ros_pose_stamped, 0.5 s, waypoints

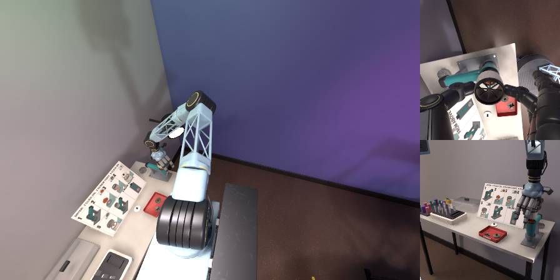R 484 -485 207, 0 0 -100, -94 33 0, 51, tips 0 -39 164, 30 97 176, 0 35 163, -30 94 176. Camera -43 124 1236, 15 -67 -73, -98 -21 0
pose: {position: {x: 0.4841, y: -0.4846, z: 0.2069}, orientation: {x: -0.577, y: 0.817, z: 0.000, w: 0.002}}
gripper: {position: 0.0508}
thumb: {thumb_x: 0.0000, thumb_y: -0.0390, thumb_z: 0.1644}
index: {index_x: 0.0303, index_y: 0.0965, index_z: 0.1760}
middle: {middle_x: 0.0000, middle_y: 0.0351, middle_z: 0.1630}
ring: {ring_x: -0.0303, ring_y: 0.0944, ring_z: 0.1762}

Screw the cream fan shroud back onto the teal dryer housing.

pose: {position: {x: 0.4850, y: -0.4840, z: 0.1971}, orientation: {x: -0.577, y: 0.817, z: -0.001, w: 0.002}}
gripper: {position: 0.0356}
thumb: {thumb_x: 0.0000, thumb_y: -0.0214, thumb_z: 0.1578}
index: {index_x: 0.0303, index_y: 0.0970, index_z: 0.1758}
middle: {middle_x: 0.0000, middle_y: 0.0126, middle_z: 0.1550}
ring: {ring_x: -0.0303, ring_y: 0.0950, ring_z: 0.1762}
